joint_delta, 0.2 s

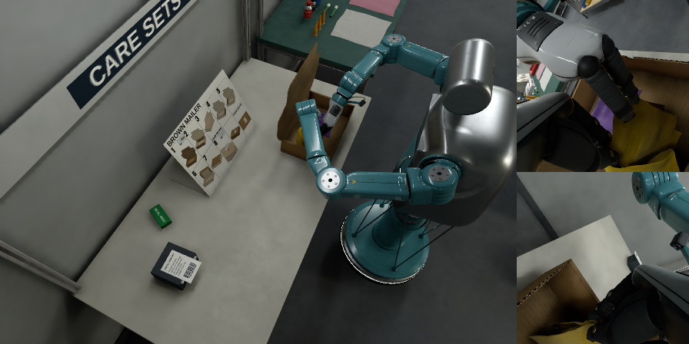R joints 87 32 -85 109 73 -46 -16, 481 13 121, 29 10 -95, 1 99 10, 0, tips 13 36 125, 22 50 125, 1 52 126. L joints 82 21 -69 83 86 -71 -55, 549 19 121, 28 3 -96, 25 96 10, 0, tips 16 -39 125, 23 -51 126, 7 -48 125. Torso joints 258. Base. Camera 341 915 1228, 22 -48 -85, -90 -43 0

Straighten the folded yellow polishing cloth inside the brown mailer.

R463534489503489535465499t506536483i496477488m504488493 L484466471491432535581500t503466483i495525487m497510494 B500500500
